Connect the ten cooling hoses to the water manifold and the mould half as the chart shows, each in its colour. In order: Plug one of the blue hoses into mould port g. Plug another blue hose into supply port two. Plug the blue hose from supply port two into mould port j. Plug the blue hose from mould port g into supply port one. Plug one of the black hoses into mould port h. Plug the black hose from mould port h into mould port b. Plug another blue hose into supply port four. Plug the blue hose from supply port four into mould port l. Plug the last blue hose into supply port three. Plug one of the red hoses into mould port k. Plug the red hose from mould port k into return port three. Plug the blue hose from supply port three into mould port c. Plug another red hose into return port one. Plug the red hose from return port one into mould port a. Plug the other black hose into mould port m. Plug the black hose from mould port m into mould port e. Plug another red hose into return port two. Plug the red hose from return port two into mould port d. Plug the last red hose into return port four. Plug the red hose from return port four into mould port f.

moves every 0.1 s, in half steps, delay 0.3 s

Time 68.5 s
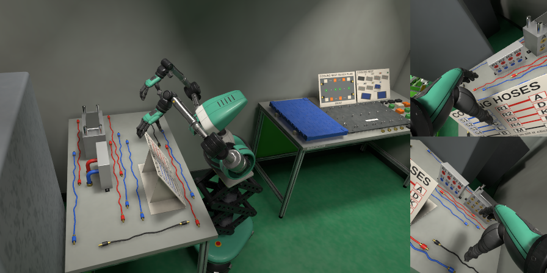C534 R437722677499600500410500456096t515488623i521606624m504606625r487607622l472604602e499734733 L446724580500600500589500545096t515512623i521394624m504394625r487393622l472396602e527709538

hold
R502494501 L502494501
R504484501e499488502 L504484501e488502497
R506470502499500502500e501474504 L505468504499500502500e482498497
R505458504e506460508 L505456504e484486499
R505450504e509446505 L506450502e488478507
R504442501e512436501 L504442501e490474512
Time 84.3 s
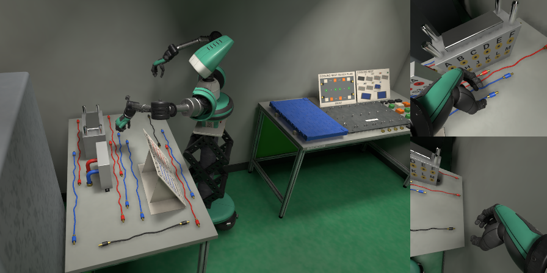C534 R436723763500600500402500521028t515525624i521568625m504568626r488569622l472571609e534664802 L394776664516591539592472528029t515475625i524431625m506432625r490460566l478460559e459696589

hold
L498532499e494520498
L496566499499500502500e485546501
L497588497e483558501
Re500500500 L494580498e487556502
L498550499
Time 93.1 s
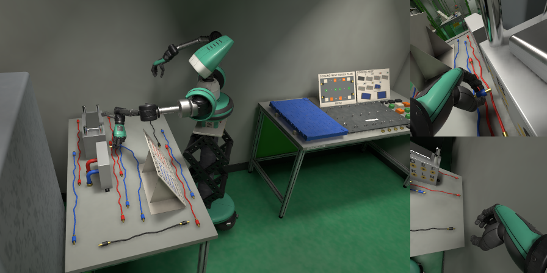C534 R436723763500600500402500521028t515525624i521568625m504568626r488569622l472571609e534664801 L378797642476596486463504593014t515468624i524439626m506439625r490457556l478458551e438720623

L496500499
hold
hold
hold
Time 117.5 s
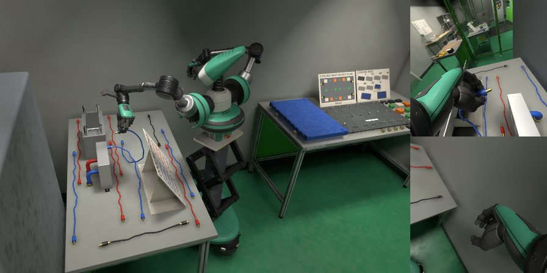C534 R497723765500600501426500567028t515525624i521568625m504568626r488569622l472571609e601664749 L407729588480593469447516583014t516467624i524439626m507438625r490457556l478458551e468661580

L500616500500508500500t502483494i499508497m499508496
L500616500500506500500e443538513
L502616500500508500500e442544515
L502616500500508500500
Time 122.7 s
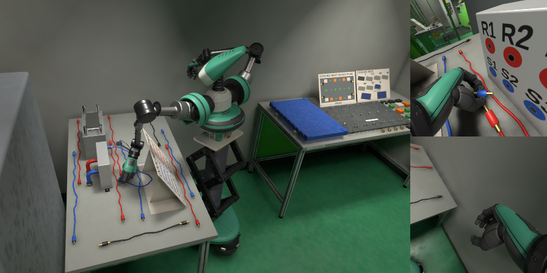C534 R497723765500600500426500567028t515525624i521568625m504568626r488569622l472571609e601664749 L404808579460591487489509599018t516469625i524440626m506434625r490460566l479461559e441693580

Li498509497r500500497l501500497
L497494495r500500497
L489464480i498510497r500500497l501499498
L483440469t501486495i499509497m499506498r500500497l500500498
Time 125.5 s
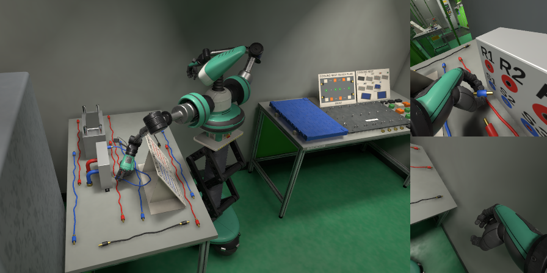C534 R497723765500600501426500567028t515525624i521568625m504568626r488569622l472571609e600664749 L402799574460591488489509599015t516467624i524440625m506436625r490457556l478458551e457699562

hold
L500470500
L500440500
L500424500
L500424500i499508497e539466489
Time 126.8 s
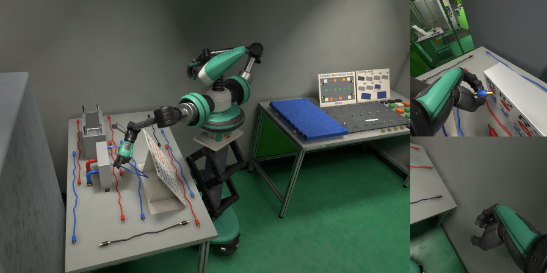C534 R497723765500600501426500567028t515525624i521568625m504568626r488569622l472571609e600664749 L401776574461591488489509599015t515468624i523440625m506436625r490457556l478458551e468688559

B493504501
B483509503
B474514504
B471515505
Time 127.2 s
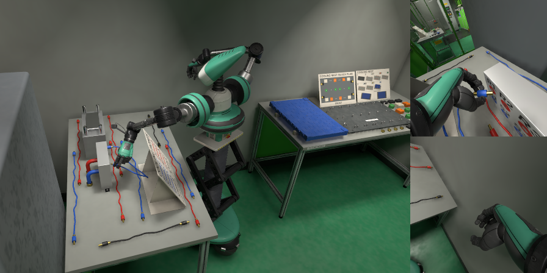C534 R497723764500600500426500567028t515525624i521568625m504568626r488569622l472571609e601664748 L401776574461591487489509599015t516467624i524440625m506436625r490457556l478458551e469688558

B475513504
B486507502
hold
hold
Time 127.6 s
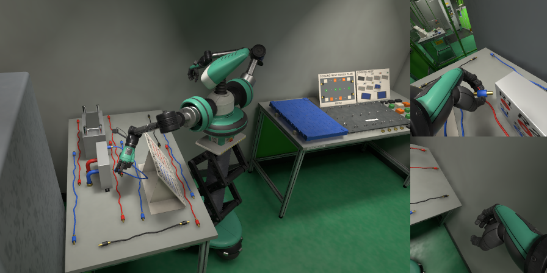C534 R501722750500600501425499566028t515525624i521568625m504568626r488569622l472571609e604664738 L407777559461591487488508599015t516467624i524440625m506436625r490457556l478458551e474688546

hold
hold
hold
hold
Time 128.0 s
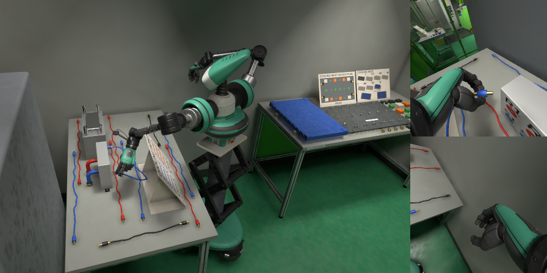C534 R500724752500600500425500566028t515525624i521568625m504568626r488569622l472571609e604664737 L407776561461591486488510599015t516467624i524440625m506436625r490457556l478458551e474688545

hold
hold
hold
hold
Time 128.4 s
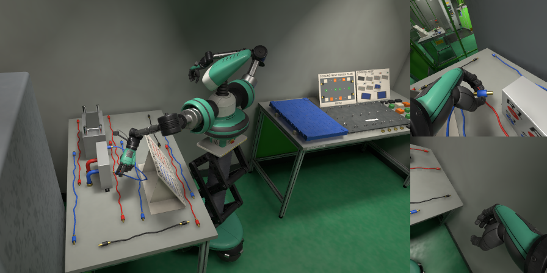C534 R501723750500600501425499566028t515525624i521568625m504568626r488569622l472571609e604664736 L408776558461591487488509599015t516467624i524440625m506436625r490457556l478458551e474688545

hold
L503472495
L502440500500498500500
L502408508498496500500t502487496i498508497m500505498
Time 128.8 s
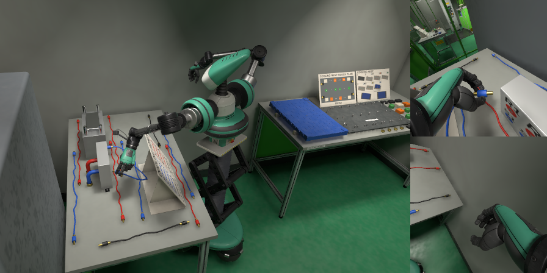C534 R500723751500600500425500566028t515525624i521568625m504568626r488569622l472571609e604664737 L407776559461591487488509599015t516467624i524440625m506436625r490457556l478458551e474688545

L502398520498494500500
L502410551496490499500t502485495i498509497m500506497
L499436582494488499500t502483494m500507497e444512518
L492474606493486497500i499510496e402522537
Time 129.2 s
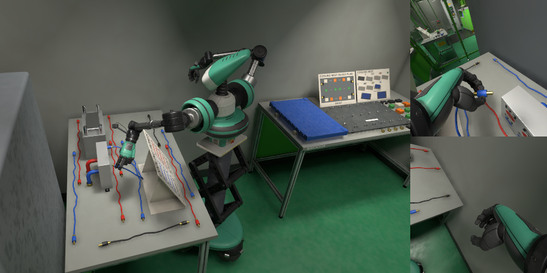C534 R500723751500600501425500566028t515525624i521568625m504568626r488569622l472571609e604664737 L408760561461591485485510598014t516468624i523440625m506436625r490457556l478458551e481683545

L491506610493486497500e386536549
L495538591495488497500e399548546
L497556564498490498500e424554536
L498570541498492500500e440548535
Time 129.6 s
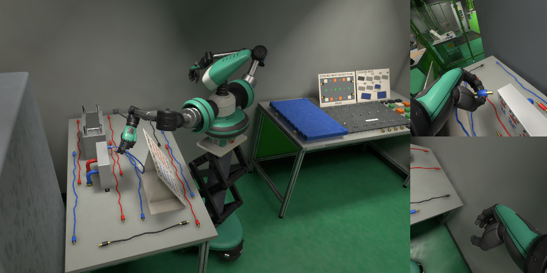C534 R500723751500600501425500566028t515525624i521568625m504568626r488569622l472571609e604664736 L407752579464590477476515596014t516467624i524441625m506437624r490457556l478458551e465687551

L501590524500494500500t501486495i498508497m499505498e453540530
L502604510t501484495i498509497m499506498e463542526
L501596504500498500500t501483495e474556514
L500578500i498510497e484558503
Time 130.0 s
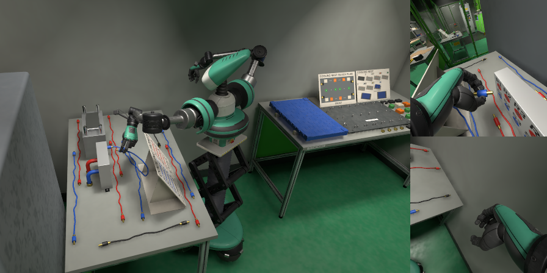C534 R501723751500600501425500566028t515525624i521568625m504568626r488569622l472571609e604664736 L407769589466590473470517594014t516467624i524440625m506437624r490457556l478458551e451697559

L500568498e484530512
L500562498500500500500e476496530
L502562502e470488541
L501544504
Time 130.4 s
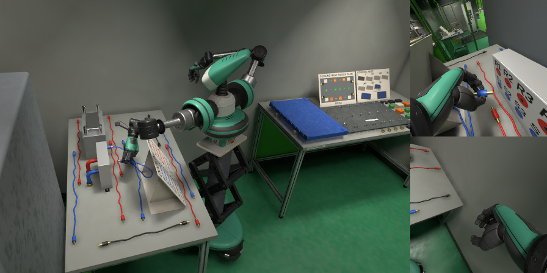C534 R500723750500600501425500566028t515525624i521568625m504568626r488569622l472571609e604664736 L407785589466590473470517594014t516467624i524440625m506437624r490457556l478458551e447707561

L500520502
hold
Lt500489496i498507497m500504498
hold
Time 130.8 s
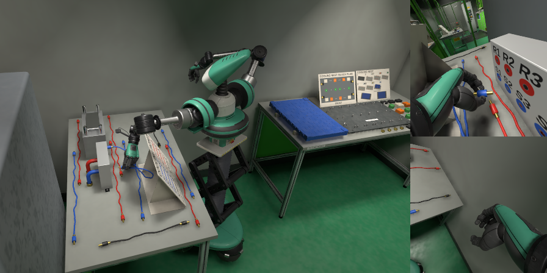C534 R500723751500600500425500566028t515525624i521568625m504568626r488569622l472571609e604664736 L407793590466590472470518594014t516467624i524440625m506437624r490457556l478458551e442705568

hold
Lt501488496i499507498m500503499
L500500500500498502500
L494504499499492506500e490486519
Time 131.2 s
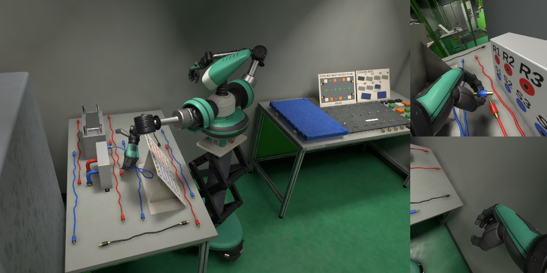C534 R500723750500600501425500566028t515525624i521568625m504568626r488569622l472571609e604664736 L407793590467590473470517594014t515468624i523441625m506437624r490457556l478458551e443705567

L487508499498486511500e478478541
L482510500495482515500t501487497m500504499
L477512499494478520500t501485496i499509497m500505498e474490552
L475514497492474520500t501488497i499507498m500504499e472490563
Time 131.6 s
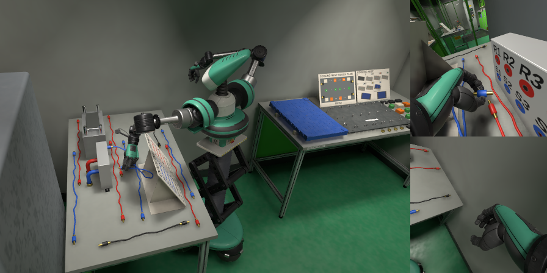C534 R500723750500600501425500566028t515525624i521568625m504568626r488569622l472571609e604664736 L406794589464589470464517592015t515467624i524440625m506436624r490457556l478458551e441703571

L472514496492476518500t501488496i499508497m500505498e475492565
L471508496495484513500t502486495i498509497m500506498e482496551
L474504493t501487496i498508497m500505498e492494528
L480500494t501488497i498507498m500504499
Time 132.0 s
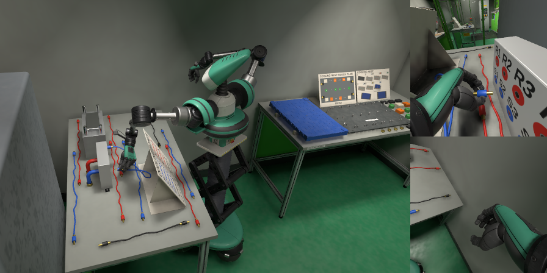C534 R500723751500600501425500566028t515525624i521568625m504568626r488569622l472571609e604664736 L400797589458581459447515584014t515467624i524440625m506436624r490457556l478458551e435701584

L487498495
hold
Lt503487496i499508497m500505498
Lt504486495i499509496m500506497
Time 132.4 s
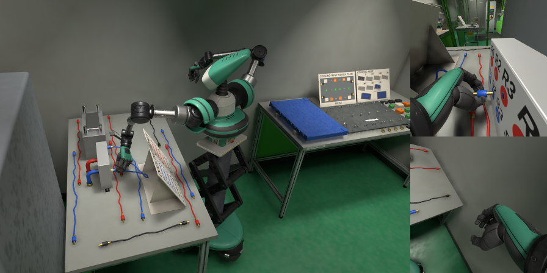C534 R500723751500600501425500566028t515525624i521568625m504568626r488569622l472571609e604664737 L396797587458580457445515582015t515467624i523440625m506436625r490457556l478458551e434700588

Lt504484494i499510496m500507497
Lt504483494
L500500500
L511500504
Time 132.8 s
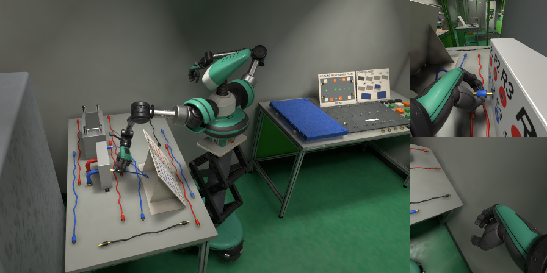C534 R501723751500600500425500566028t515525624i521568625m504568626r488569622l472571609e604664737 L396797587458580457445515582014t514467624i524441625m506436624r490457556l478458551e434700588

L526500509
L544498515t502487496i498508498m500505499
L548498516t502488497i498507498m500504499
L533498511
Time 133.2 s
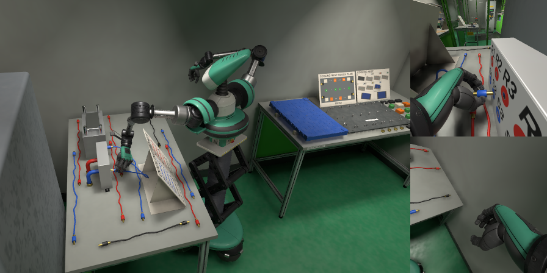C534 R500723751500600501425500566028t515525624i521568625m504568626r488569622l472571609e604664736 L398797588457580457445514582014t516467624i524441625m506437624r490457556l478458551e434700587

hold
L500500500
hold
hold
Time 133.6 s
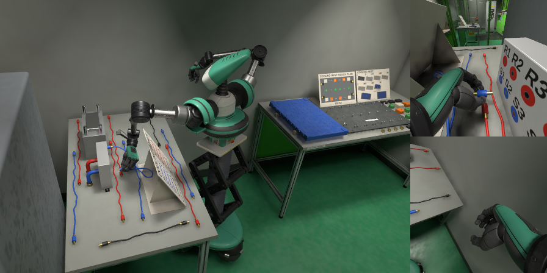C534 R501723751500600501425500566028t515525624i521568625m504568626r488569622l472571609e604664736 L405797590457580457445514582014t516467624i523440625m506436625r490457556l478458551e434699587

hold
L489500496500498500500
L474500493500496500500
L465500491502494498500
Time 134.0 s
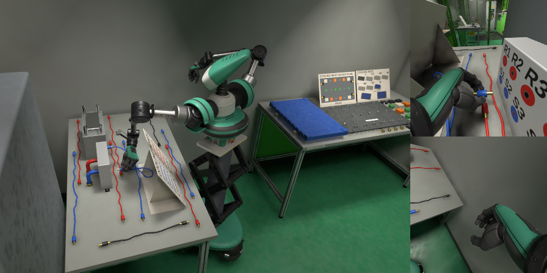C534 R500723751500600501425500566028t515525624i521568625m504568626r488569622l472571609e604664736 L405797590457580457445514582014t516467625i523440625m506436625r490457556l478458551e434699587

L467500489
L474500491
L482498494
L487498497
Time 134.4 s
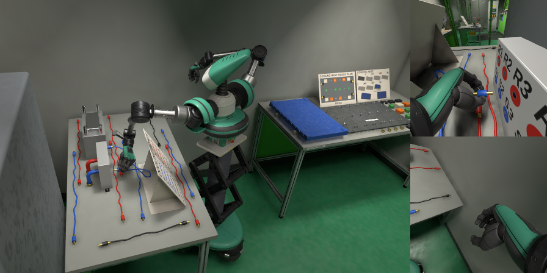C534 R500723751500600501425500566028t515525624i521568625m504568626r488569622l472571609e604664737 L399797589460581457442515580014t516467625i523440625m506436625r490457556l478458551e434700588

L491498496
hold
Lt502487496i499508497
Lt503486495i499509496m500506498
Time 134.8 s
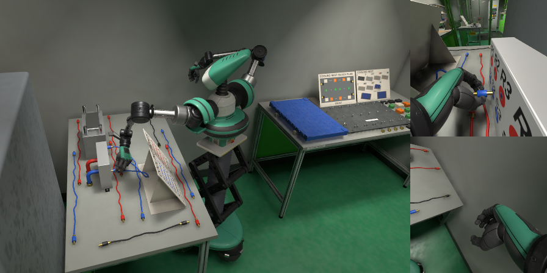C534 R500723751500600501425500566028t515525624i521568625m504568626r488569622l472571609e604664737 L396797588460581457442515580014t515467624i523440625m506436625r490457556l478458551e434700588

Lt503484494i499510496
L498500500t503483494m500507497
L509500504
L522500510
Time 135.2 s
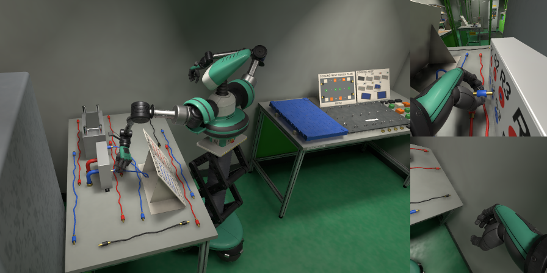C534 R501723751500600501425500566028t515525624i521568625m504568626r488569622l472571609e604664737 L396797587460581457442515580014t515467624i524441625m506436625r490457556l478458551e434700588

L542500514t502486495i498509497m500505498
L550498516t502489497i498507498m500504499
L535498511
L515500505t502487496i498508497
